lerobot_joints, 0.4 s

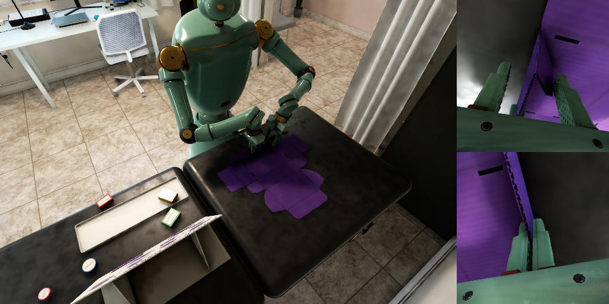R joints 54 13 -60 101 94 -138 29, 452 -38 704, 1 0 -100, -100 1 -1, 2. L joints 61 36 -69 110 91 -89 2, 456 70 711, 0 -37 -93, 100 1 0, 50. Torso joints 198. Base. Camera 1068 -556 1578, -57 35 -74, 54 84 -2
{"right_j1.pos": 54.3, "right_j2.pos": 12.9, "right_j3.pos": -60.1, "right_j4.pos": 101.2, "right_j5.pos": 93.7, "right_j6.pos": -138.1, "right_j7.pos": 29.2, "right_grip.pos": 2, "left_j1.pos": 61.5, "left_j2.pos": 35.6, "left_j3.pos": -68.7, "left_j4.pos": 109.6, "left_j5.pos": 90.7, "left_j6.pos": -89.1, "left_j7.pos": 1.8, "left_grip.pos": 46, "t1.pos": 198.0, "forward.pos": 0.0, "left.pos": 0.0, "turn_left.pos": 0.0}

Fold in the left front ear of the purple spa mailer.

{"right_j1.pos": 54.0, "right_j2.pos": 12.7, "right_j3.pos": -60.1, "right_j4.pos": 100.4, "right_j5.pos": 93.6, "right_j6.pos": -137.6, "right_j7.pos": 28.5, "right_grip.pos": 15, "left_j1.pos": 61.5, "left_j2.pos": 35.6, "left_j3.pos": -68.7, "left_j4.pos": 109.6, "left_j5.pos": 90.9, "left_j6.pos": -89.2, "left_j7.pos": 1.3, "left_grip.pos": 9, "t1.pos": 197.6, "forward.pos": 0.0, "left.pos": 0.0, "turn_left.pos": 0.0}
